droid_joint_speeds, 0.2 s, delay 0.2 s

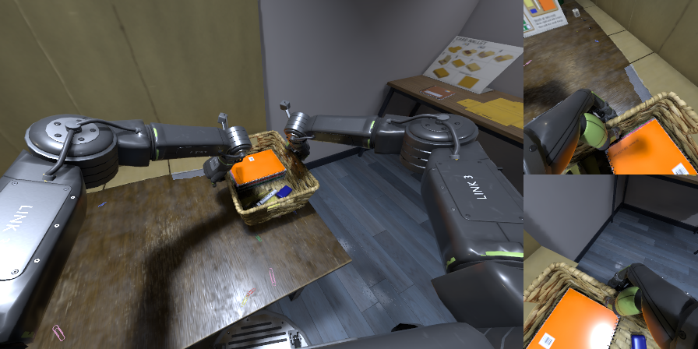R joints 93 29 -110 74 -115 65 -44, 663 -193 869, 32 39 -86, 36 -89 -28, 7, tips 16 41 124, 22 63 125, 4 62 125, -12 61 122, -28 58 109. L joints 98 5 -117 73 -102 84 -2, 597 61 868, 46 -19 -87, 11 -96 27, 7, tips 17 -30 123, 23 -52 126, 4 -51 125, -12 -50 122, -28 -88 110. Torso joints 378. Base. Head -8 46. Camera 108 -14 1347, 68 -9 -72, -14 -99 0

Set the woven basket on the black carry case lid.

[0.04, -0.03, 0.03, 0.79, -0.06, 0.59, 1.08, 1.00, 0.000, 0.000, 0.000, 0.000, 0.000, 0.000, 0.000, 0.000, 0.000, 0.000, 0.000, 0.000, 0.000, 0.000, 0.000, 0.17, 0.56, -0.12, 0.80, -0.27, -0.18, -0.11, 1.00, 0.000, 0.000, 0.000, 0.000, 0.000, 0.000, 0.000, 0.000, 0.000, 0.000, 0.000, 0.000, 0.000, 0.000, 0.000, 0.000, 0.000, 0.000, 0.00, 0.00, 0.00]
